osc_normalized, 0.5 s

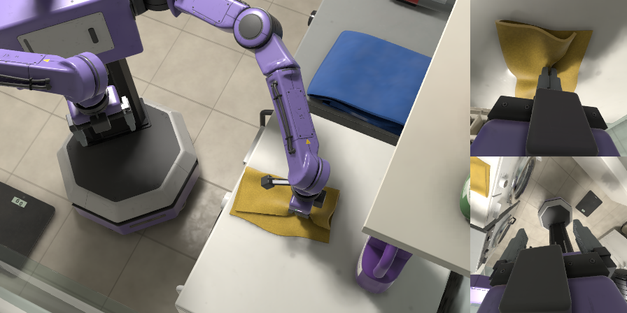R 422 32 296, 0 0 -100, 0 -100 0, 94. L 640 403 20, 4 -2 -100, 77 -64 4, 5. Camera 1083 123 1448, -40 11 -91, 33 94 -3

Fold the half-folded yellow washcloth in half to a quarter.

[0.000, 0.000, 0.000, 0.000, 0.000, 0.000, -1.00, -0.028, 0.020, 0.030, 0.013, 0.010, 0.001, 0.89]
